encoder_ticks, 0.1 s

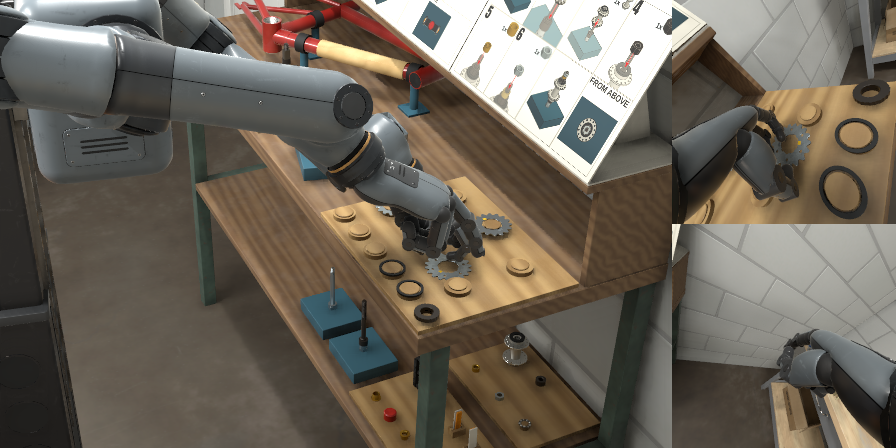R joints 64 147 -75 140 -96 36 -134, 378 -388 363, 9 -3 -100, 94 -34 9, 0, tips 35 77 95, 30 110 121, 6 40 65, -13 38 60. L joints 27 35 -63 91 15 -45 45, 554 62 23, 1 0 -100, -90 43 0, 20, tips 17 -21 108, 26 -71 109, 6 -44 75, -13 -40 67. Torso joints 794. Base. Camera 53 -1368 1094, 19 81 -56, 97 -22 0
2778,3719,1196,3646,955,2461,519,0,35,77,95,30,110,121,6,40,65,-13,38,60,2360,2447,1336,3080,2217,1539,2563,20,17,-21,108,26,-71,109,6,-44,75,-13,-40,67,794,0,0,2048

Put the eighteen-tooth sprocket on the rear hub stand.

2778,3719,1196,3646,955,2461,519,0,35,77,94,29,110,120,6,40,65,-13,38,60,2371,2455,1320,3062,2256,1577,2520,21,17,-20,108,26,-72,109,6,-44,75,-13,-40,67,794,0,0,2048
